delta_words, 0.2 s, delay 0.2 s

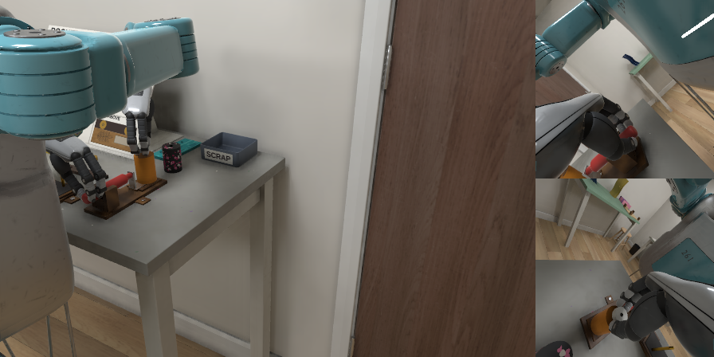R -256 383 912, -2 100 0, -2 0 -100, 25, tips 16 25 124, 24 64 125, 7 66 125. L -334 429 782, 34 92 -19, -80 39 45, 16, tips 16 -33 123, 24 -64 125, 7 -65 124. Base. Camera 1277, 1 45 89, 100 -1 0

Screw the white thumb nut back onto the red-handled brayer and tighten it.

R away 1 tipaway 1 ccw 1 tipright 1 close 22t502531489i498486495m499487494 L right 0 tipaway 0 close 15t502480492i498512496m499510496 B500500500
